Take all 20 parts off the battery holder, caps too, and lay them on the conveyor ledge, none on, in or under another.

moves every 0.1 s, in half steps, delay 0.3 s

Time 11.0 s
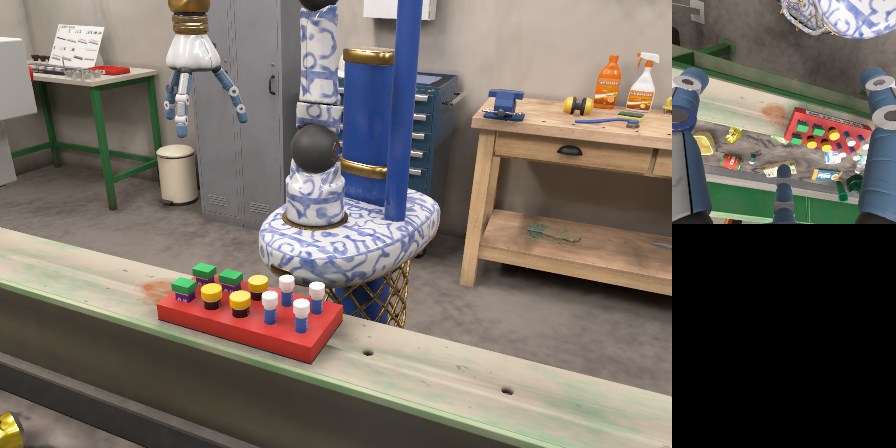C523 R442552494500600499580500440142t500418647i571541647m429541647e495496555

hold
B499503500
B497512500
B495522500
B493529499
B492531499
B493529500
B495521500
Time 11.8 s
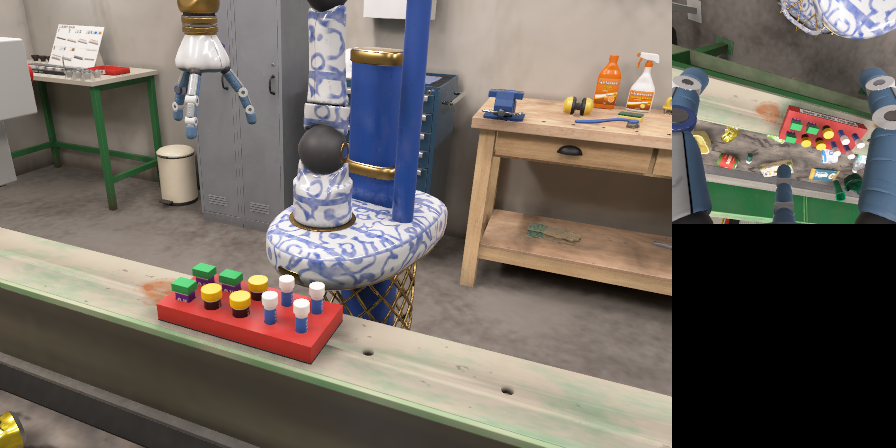C523 R448552491500600499580500440142t500418647i571541647m429541647e499496553

B498511500
hold
hold
hold
hold
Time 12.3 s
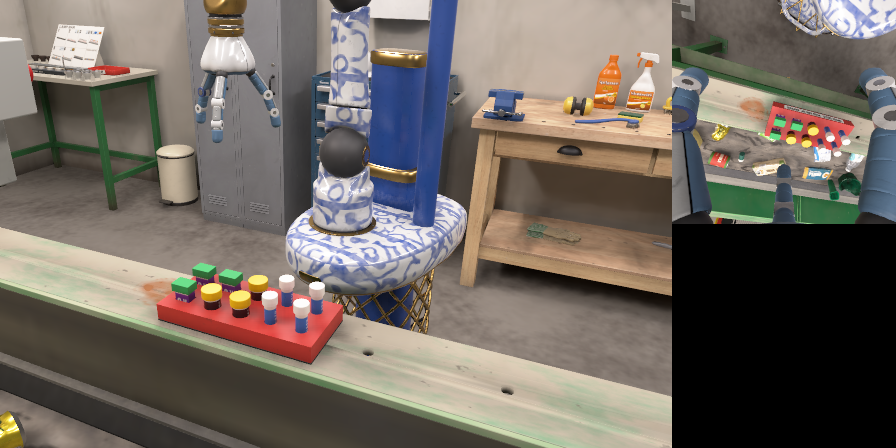C523 R458552487500600499580500440142t500418647i571541647m429541647e511496548

hold
R496508487500498500500t500502500i498499500m502499500
R494520470502494500500t500508500i493496500m507496500
R492534458502492498500t500512500i490494500m510494500
R489544453500492500500t500511500i491495500m509495500
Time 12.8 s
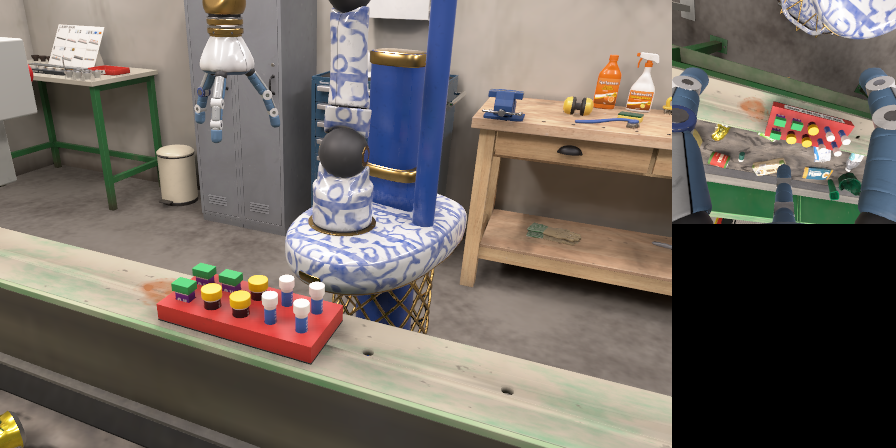C523 R458552487500600499580500440142t500418647i571541647m429541647e511496548

R489548451500494500500t500508500i491495500m509495500
R489550451500494500500t500506500i491495500m509495500
R489550451498492500500t500505500i491495500m509495500
R491552453498492502500t500506500i491495500m509495500
R490552455498494502500t500507500i491495500m509495500
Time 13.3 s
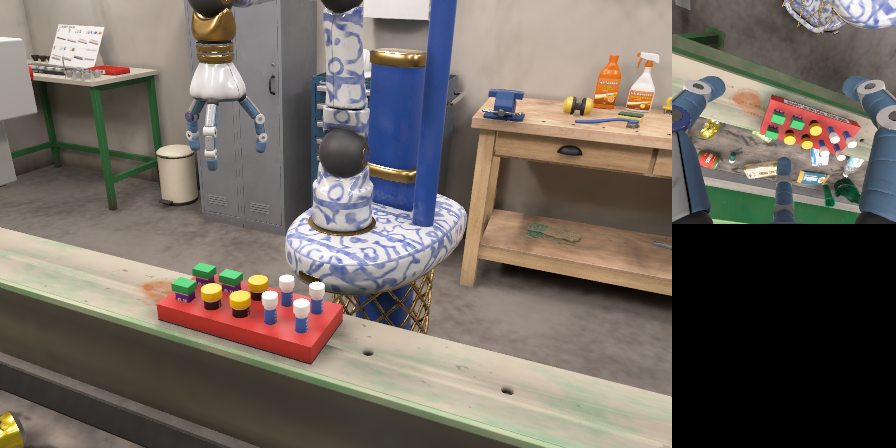C523 R455561477500600501583500445119t500433647i558534647m442534647e507496538

R490552455498494500500t500507500i491494500m509494500
R490552457500494500500t500508500i490494500m510494500
R490554457500492502500t500508500i490494500m510494500
R490556457498492502500t500508500i489494500m511494500
R492556460498494500500t500508500i489494500m511494500
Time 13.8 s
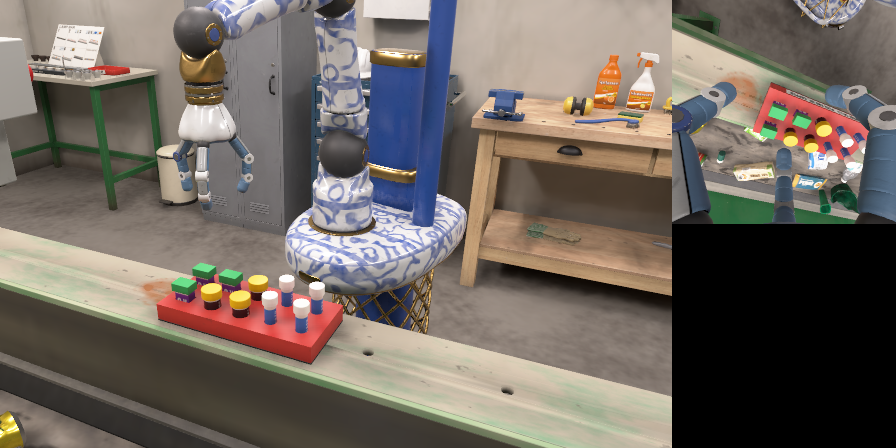C523 R452576463501600501587500451087t500444647i543525647m457525647e502497526

R491558462498494500500t500511499i489494499m511494499
R493558464498492502500t500512499i495497499m505497499
R495554475498492502500t500512500i496498500m504498500
R497546485498494500500t500508500i499500500m501500500
R497526493t500505499i490494497m510494497
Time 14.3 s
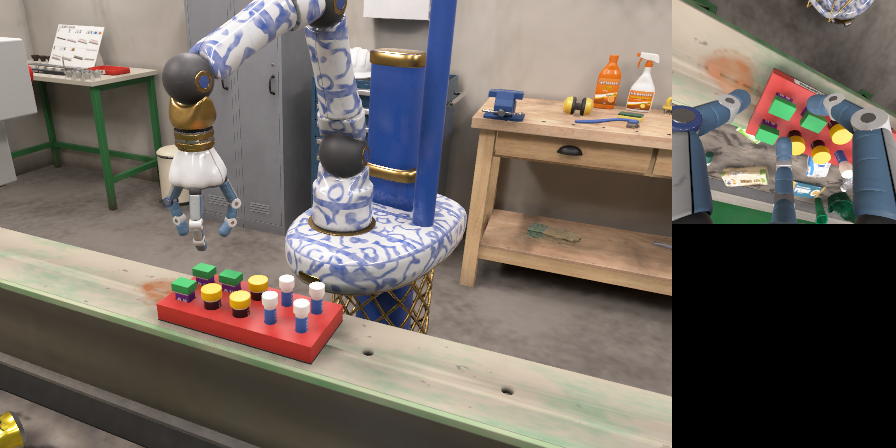C523 R450592452501600501590500457053t500458647i527516647m473516647e497501512

R500508498t500502500i499499500m501499500
R500500500500500502500t500503499i497498499m503498499
Rt500510497i491495496m509495496
Rt500500501i502501501m498501501
R500502500t500502500i496498499m504498499
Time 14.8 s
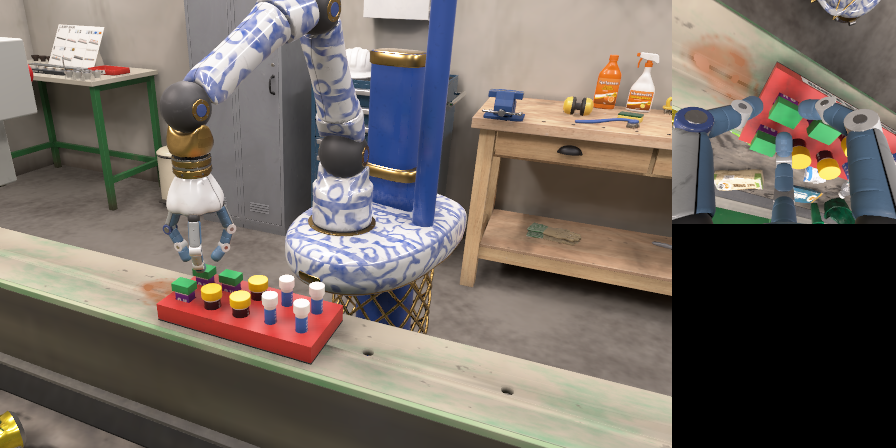C523 R449599449501600500592499460037t500469646i521512645m479512645e494504507

R500514500t500500502i501501503m499501503
R500526500t500507501i499499502m501499502
R498522500t500510501i499499502m501499502
R500510500t500502499i497498499m503498499
Rt500506496i487493493m513493493
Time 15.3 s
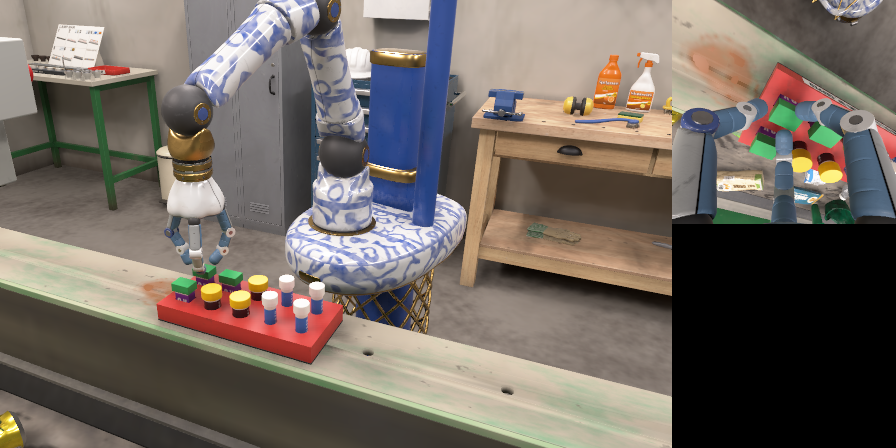C523 R449602449500600500592500460029t500474646i518511646m482511646e494504506

R501500504t500508494i483491490m517491490
R502500509t500511494i480490489m520490489
R504498511t500511494i480490488m520491488
R504492511t500512494i479490487m522490487
R502484509t500514493i477489485m525490485
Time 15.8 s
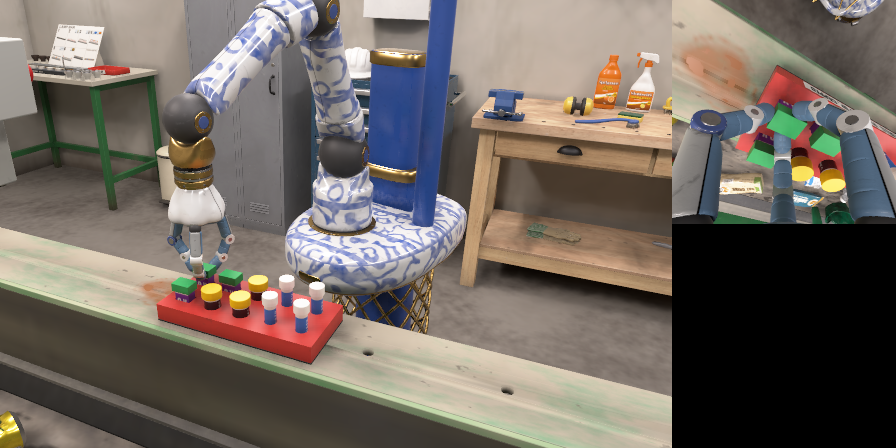C523 R449604449500600500592500460021t500482644i517508645m483508645e494505505

R500478502i478489486
R498478498
R497486493t500513493i477490486
Rt500508496i483494491m518494491
Rt500507497i484494492m517494492
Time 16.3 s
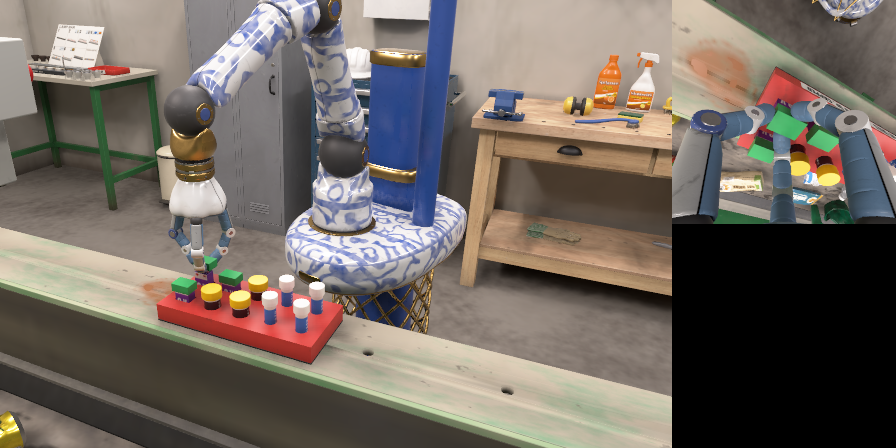C523 R449601450500600500592500460020t500482644i516507645m483507645e495504507

hold
R495500503
R479496514
R459496531
R445520542
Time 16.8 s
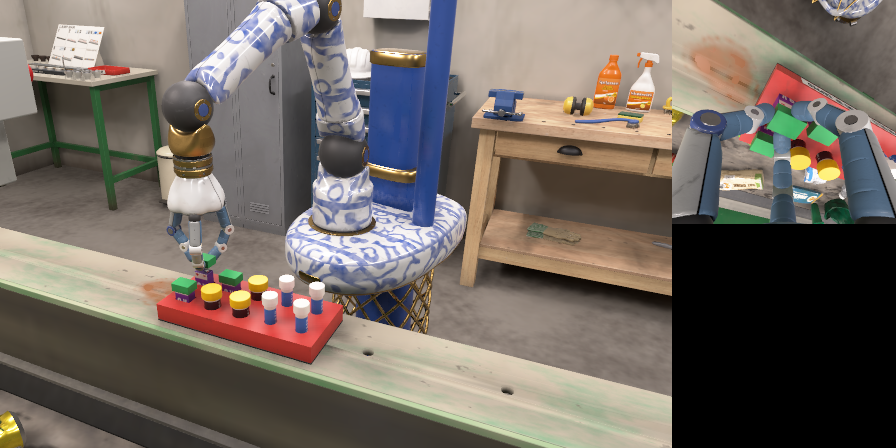C523 R449599449500600500592500460021t500482644i516507645m483507645e494504507

R443550544
R457568532t500509496i482494491m519494491
R476566520t500511495i479492489m522492489e478516475
R490550510t500513493i477491486m524491486e490512480
R497528504t500513493i476490485m525490485
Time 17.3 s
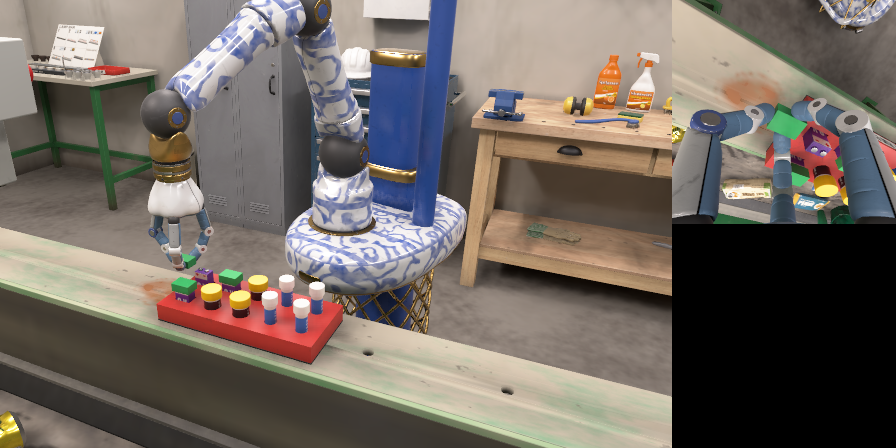C523 R437606458500600500592500460021t500482644i516507645m483507645e490505507

R500510500t500510495i479492488m522492488
Rt500506497i483494491m518494491
R500500500
hold
Rt500505498i487496494m514496494
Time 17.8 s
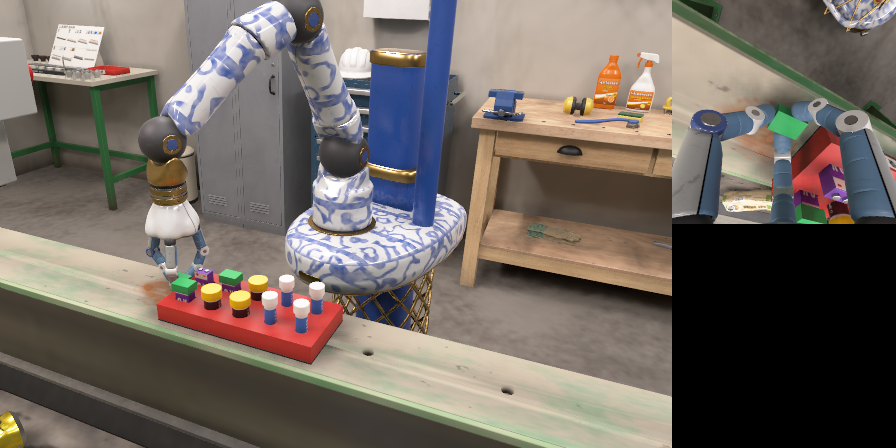C523 R435615460500600500592500460020t500483644i516508645m483508645e486508503

R500498500t500502499i495498498m505498498
Rt500499500i501500500m499500500
Rt500499500i501501500m499501500
Rt500498500i501501500m499501500
Rt500498500i501501500m499501500
R500498500t500496500i503502500m497502500
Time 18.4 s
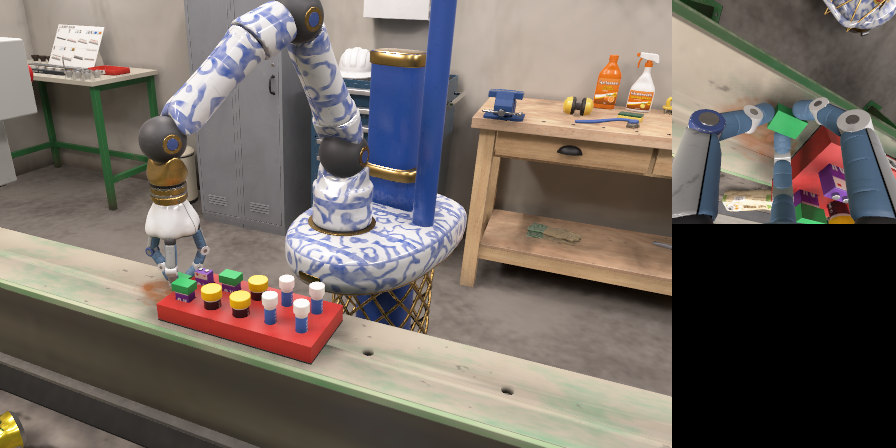C523 R435615460500600500592500460024t500481644i518508646m481508646e487508503

R500494500t500498500
R500486498t500498501i504503500m497503500
R503458493t500497502i503503501m497503501
R508428481t500496502
R514414458t500496501i502502500m498502500
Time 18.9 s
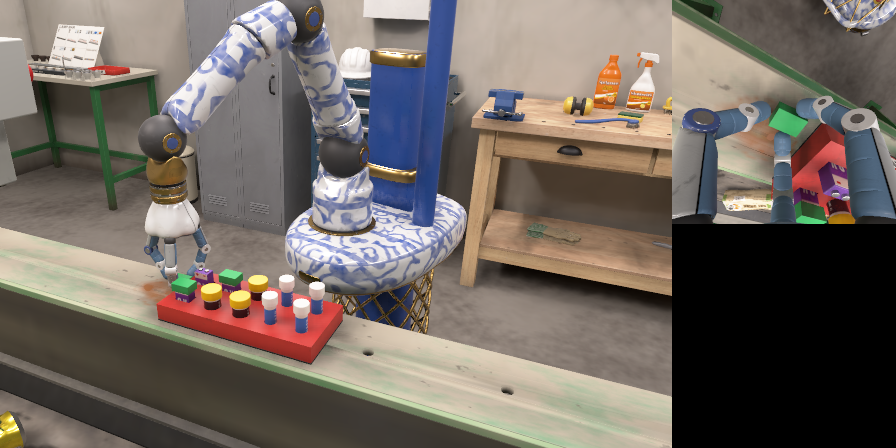C523 R435614460500600500592500460031t500477644i521510646m478511646e487507504

R521420435i501502500m499501500
R528442416
R531468412m500501500
R526510430
R517542456
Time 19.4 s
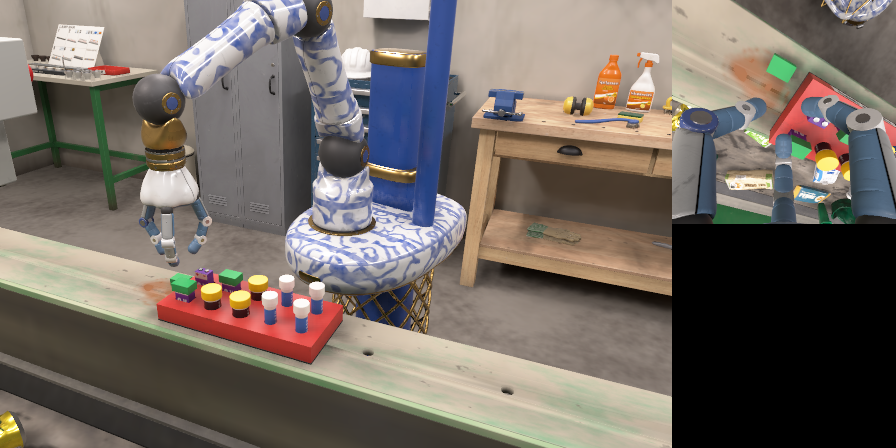C523 R439596449499600500592501460040t500472646i524514646m476514646e490505506

R506538479
hold
hold
hold
R500514500t500504500i496497500m504497500
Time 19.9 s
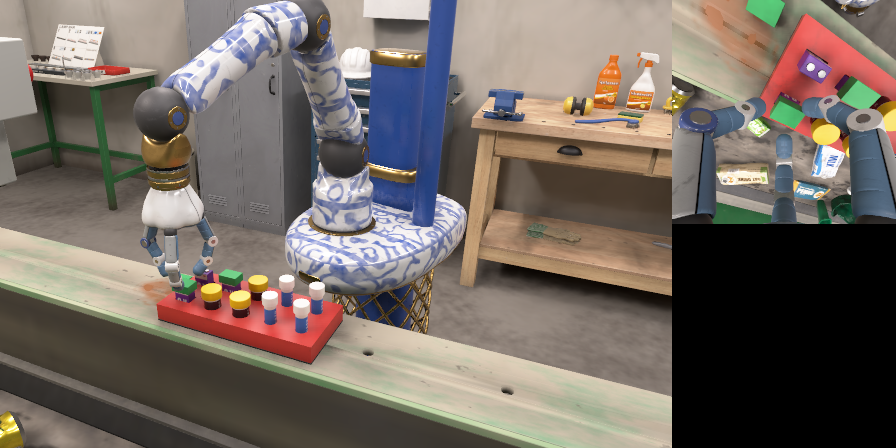C523 R443599436500600501592500460040t500472646i524514646m476514646e490510497

R502526502t500510500i491495500m509494500
R500522500i493496500m507496500
R500508500t500505498i493496497m507496497
Rt500510495i485491492m515491492
R498500498t500517491i476487485m524487485
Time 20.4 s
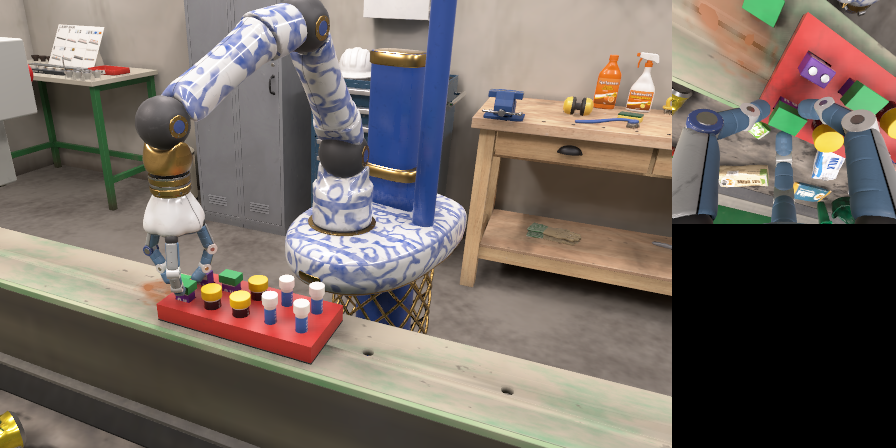C523 R443603436500600500592500460028t500479646i519511647m481511647e489511496

R497500493t500512494i482491490m518491490
R496498489t500510495i484492491m517492491
R496492489t500511495i482492491m518492491
R497486493t500513494i479491489m520490489
R500480500t500515492i476490486m522489486
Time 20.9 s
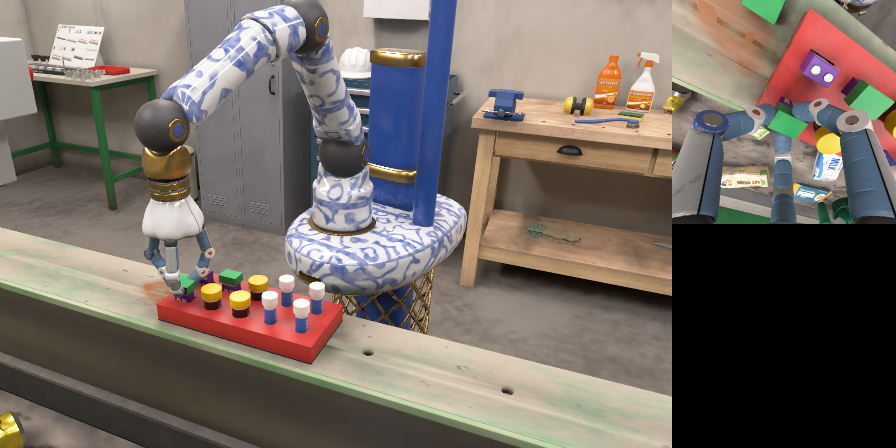C523 R443603435500600500592500460020t500483645i517508645m483508645e489511495

R501480504t500516492i475489485m523488485
R503486507t500513494i478490488m521490488
Rt500509495i483493491m516493491
hold
Rm517493491
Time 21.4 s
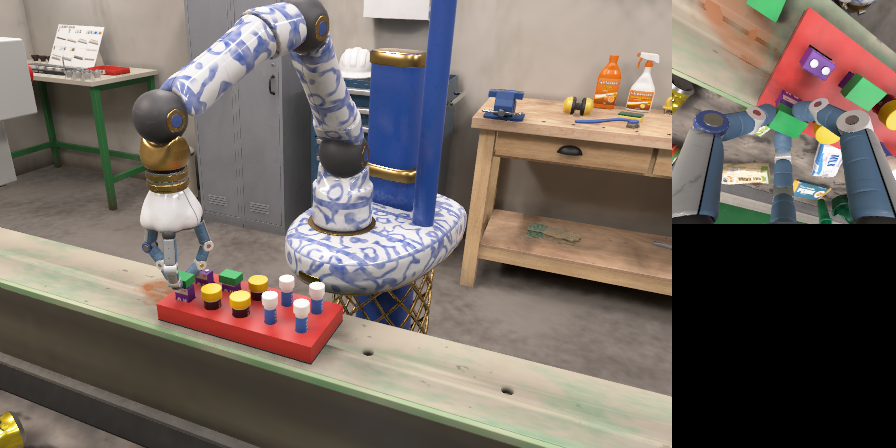C523 R443600435500600500592500460020t500483644i517508645m484508645e489511496

R497500506t500509496
R483494527
R465490554
R450496578e494484531
R442510591e490488533
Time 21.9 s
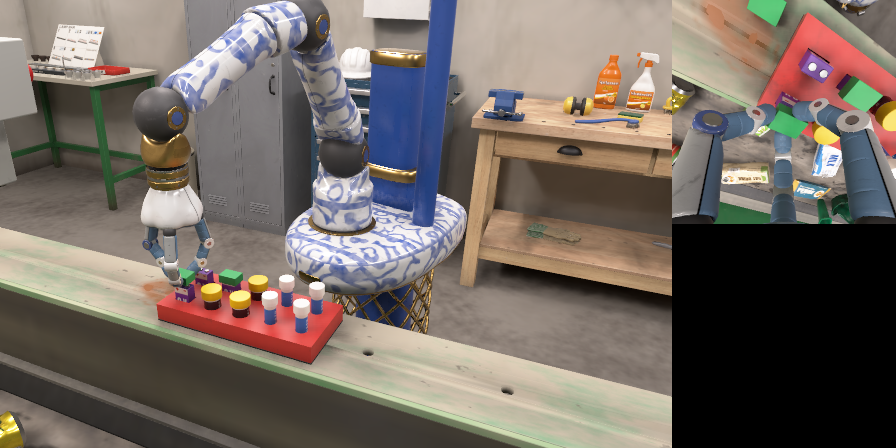C523 R443599436500600500592500460020t500483644i517508645m483508645e489510497

R442528591e483492527
R447542585i483494492e476498518
R464558558500500500500t500511495i481493491m519492490e475506501
R482568531t500513494i479492489m521491488e478514488
R494554511t500514493i476490486m524489486
